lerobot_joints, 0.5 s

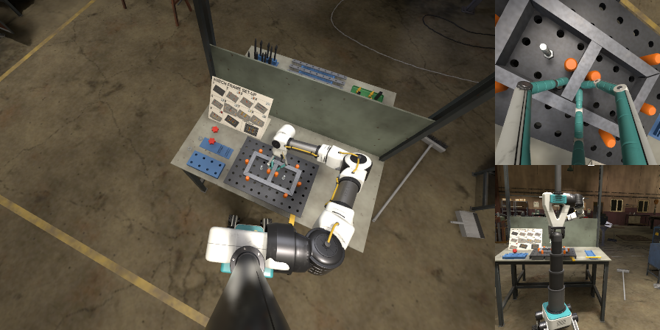R joints 71 34 -102 94 90 -72 -12, 474 -112 884, -29 10 -95, 32 95 0, 20, tips 0 -27 200, 10 8 198, -6 7 197. Torso joints 543. Base. Camera 30 -2 2042, 36 4 -93, 11 -99 0
{"j1.pos": 71.2, "j2.pos": 33.7, "j3.pos": -102.1, "j4.pos": 93.9, "j5.pos": 90.3, "j6.pos": -72.4, "j7.pos": -12.0, "grip.pos": 11, "thumb_x.pos": 0.0, "thumb_y.pos": -27.0, "thumb_z.pos": 199.9, "index_x.pos": 10.0, "index_y.pos": 7.7, "index_z.pos": 198.0, "middle_x.pos": -5.7, "middle_y.pos": 7.4, "middle_z.pos": 196.8, "t1.pos": 542.8, "forward.pos": 0.0, "left.pos": 0.0, "turn_left.pos": 0.0}

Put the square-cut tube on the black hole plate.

{"j1.pos": 71.7, "j2.pos": 33.7, "j3.pos": -101.8, "j4.pos": 93.9, "j5.pos": 90.9, "j6.pos": -73.3, "j7.pos": -12.1, "grip.pos": 14, "thumb_x.pos": 0.0, "thumb_y.pos": -23.0, "thumb_z.pos": 198.9, "index_x.pos": 14.6, "index_y.pos": 7.1, "index_z.pos": 198.9, "middle_x.pos": -15.5, "middle_y.pos": 8.1, "middle_z.pos": 199.0, "t1.pos": 542.8, "forward.pos": 0.1, "left.pos": 0.0, "turn_left.pos": 0.0}
